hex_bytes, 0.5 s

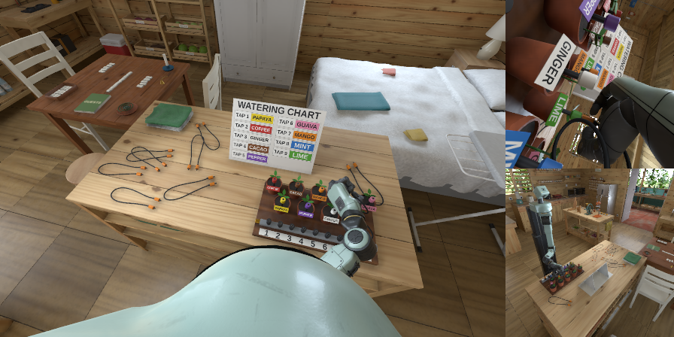R 374 662 413, 70 31 64, -66 -4 75, 14, tips 22 33 129, 24 80 130, 7 52 89, -13 49 80. Base. Camera 1628, 0 79 61, 100 0 0

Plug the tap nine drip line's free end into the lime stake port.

8027FD826800800800EF57FB8447FB8007C0801800800800800800800800800800
